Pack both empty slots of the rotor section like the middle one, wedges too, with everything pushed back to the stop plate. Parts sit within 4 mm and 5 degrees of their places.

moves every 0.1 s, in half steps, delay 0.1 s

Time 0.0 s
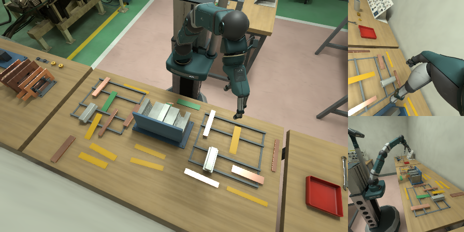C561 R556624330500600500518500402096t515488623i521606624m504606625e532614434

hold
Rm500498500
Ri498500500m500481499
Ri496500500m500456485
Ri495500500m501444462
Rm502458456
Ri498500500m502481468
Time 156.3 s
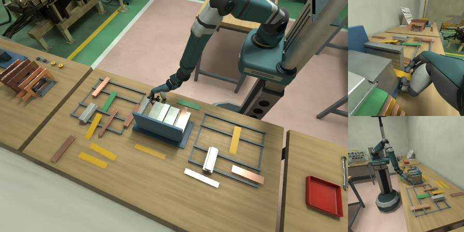C561 R478702379476575439407501537007t518531607i518561608m507544567e552584415

R497500491
R497500492
hold
hold
hold
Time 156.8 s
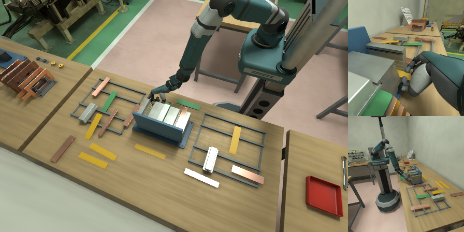C561 R478702378476574438407501538007t517531607i518561608m507544567e552585414

R500500500i501495498m500500499
hold
Rm500500498
hold
R500500500
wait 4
Rt500501499i500498499
Rt500499500i500501500
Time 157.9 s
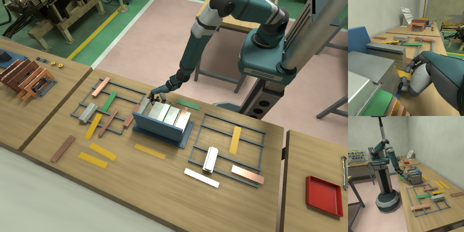C561 R478702378475574438407501538007t517531607i518561608m507544565e552584414

Rt500497501i500502500
Rt500495500i500505500
Rt499492500i499510500m500500503
Rm500499505
Rm500500506
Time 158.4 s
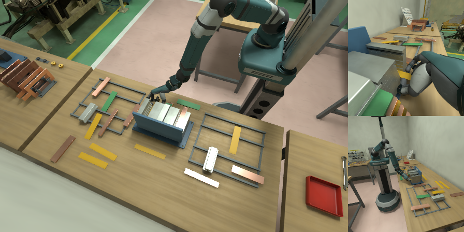C561 R478702378476574438407501537017t517524607i518568608m507544567e552584414

Ri499502499m499500505
Rm499500504
R499500498
hold
hold
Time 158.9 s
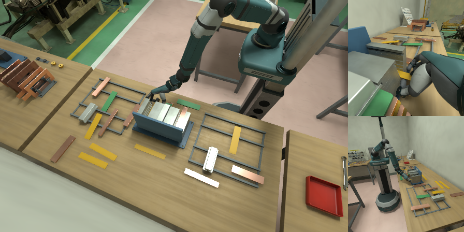C561 R478702378476574438407501537021t516522607i517572607m506543574e552585414

hold
R505488515501502502500
R511472528503502501500
R509444522
R505424509
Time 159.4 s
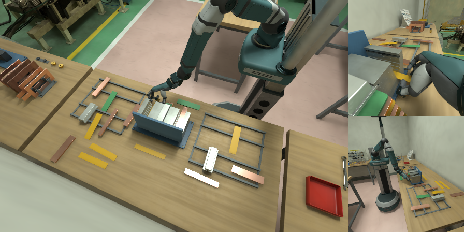C561 R479699381475575439408500538021t516522607i517572607m506543574e553582416

R500422500
R500438500
R500466500
R500488500
hold
